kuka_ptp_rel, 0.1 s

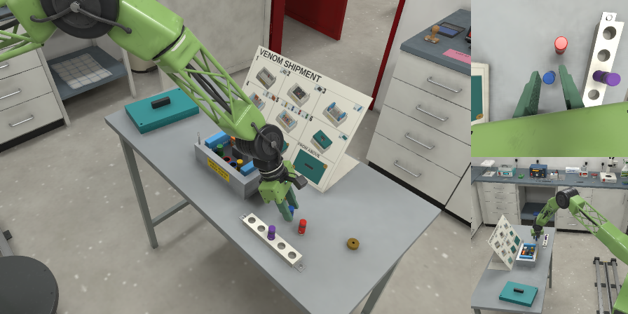R joints 17 66 77 -43 18 -113, 1051 -360 32, 31 -31 -90, -70 -71 0, 34. Torso joints 816. Base. Camera 721 -900 818, 22 70 -68, 95 -31 -1

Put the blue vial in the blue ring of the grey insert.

PTP_REL {A1 0.00, A2 0.02, A3 -0.03, A4 0.05, A5 0.03, A6 -0.05}
GRIP(0.0)
